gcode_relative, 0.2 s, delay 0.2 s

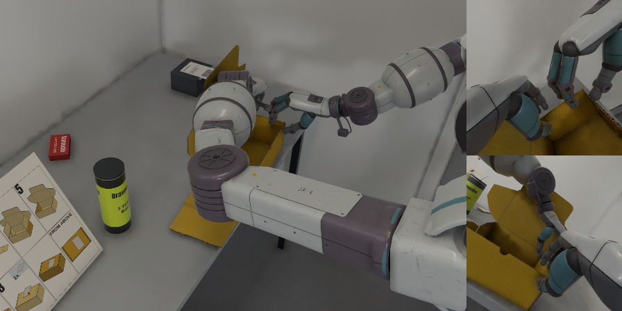R 615 -408 907, 55 2 -83, 83 8 55, 30, tips 22 33 153, 30 82 155, 6 84 154. L 721 -416 908, 15 -22 -96, -8 97 -23, 31, tips 21 -32 153, 30 -84 155, 5 -84 155. Base. Camera 204 752 1810, 33 -69 -65, -88 -47 4

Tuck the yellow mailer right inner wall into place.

T1 G91 G1 X0.0 Y0.0 Z0.0 A0.0 B0.0 C0.0 S14.6
T2 G91 G1 X-0.3 Y-0.3 Z-17.8 A0.0 B0.0 C0.0 S31.3
